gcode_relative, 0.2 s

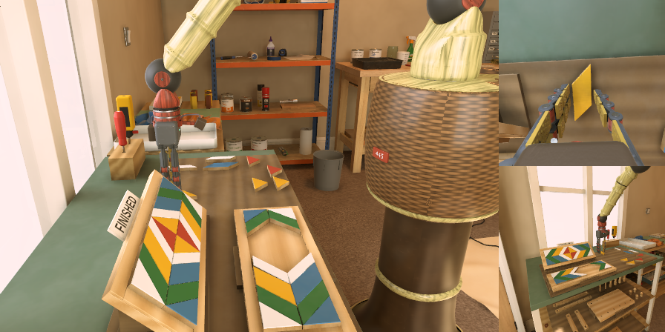R 730 -136 46, 0 0 -100, -25 -97 0, 43. Base. Camera 837 759 445, -31 -88 -37, -94 34 -1

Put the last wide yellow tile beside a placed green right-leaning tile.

G91 G1 X0.4 Y0.0 Z-3.8
